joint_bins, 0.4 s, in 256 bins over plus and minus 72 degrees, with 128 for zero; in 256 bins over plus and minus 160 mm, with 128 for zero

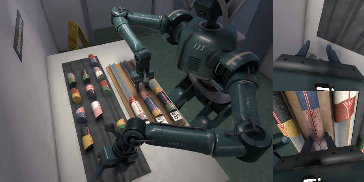R joints 101 28 -105 125 -88 76 6, 321 -63 45, 0 0 -100, 100 0 0, 41. L joints 95 53 -93 84 77 -66 -55, 620 322 115, 49 -1 -87, -87 0 -49, 56. Torso joints 303. Base. Camera 623 591 732, -27 -66 -70, -92 39 -1

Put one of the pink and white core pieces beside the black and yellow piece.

128 128 128 128 128 128 128 130 128 128 128 128 128 128 128 130 128 128 128 128
